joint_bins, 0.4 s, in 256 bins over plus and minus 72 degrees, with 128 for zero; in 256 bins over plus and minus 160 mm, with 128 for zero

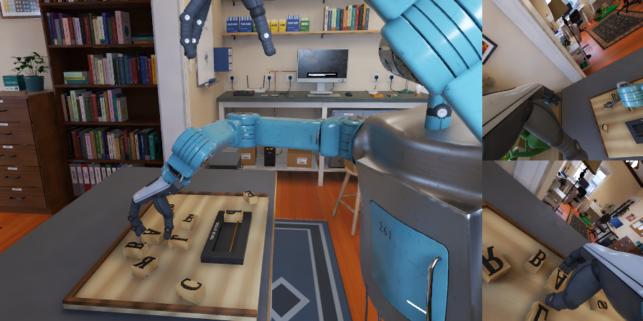R joints 104 46 -86 105 53 -95 90, 600 -263 897, 0 0 -100, 82 -57 0, 53, tips 15 12 125, 21 81 125, 4 81 126. L joints 149 -8 -63 51 79 -115 58, 470 -43 1284, 0 0 -100, -100 0 0, 96, tips 15 12 123, 21 -106 124, 4 -106 125. Torso joints 179. Base. Camera 606 476 1280, -26 -92 -29, -96 28 -1

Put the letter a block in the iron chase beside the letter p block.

128 128 128 128 128 128 128 111 128 133 127 128 123 128 128 124 127 128 128 128 128 128 128 128 255 128 128 128 128 128 128 128 128 128 128 128 128 128
